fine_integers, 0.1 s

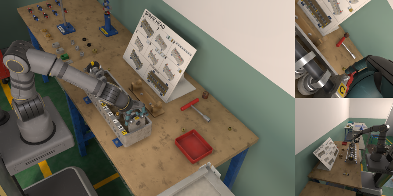R 407 -239 148, 0 -11 -99, 100 0 0, 59, tips 13 -10 104, 13 88 104, 5 36 62. Base. Camera -20 -934 1101, 39 58 -72, 84 -55 2
40684,-23896,14790,21723,21634,-1204,5921,1302,-967,10352,1262,8792,10419,540,3637,6194,0,0,0

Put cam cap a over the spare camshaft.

40715,-23400,16762,21724,21630,-1204,5968,1311,-958,10355,1268,8816,10420,541,3713,6127,1,-1,-1
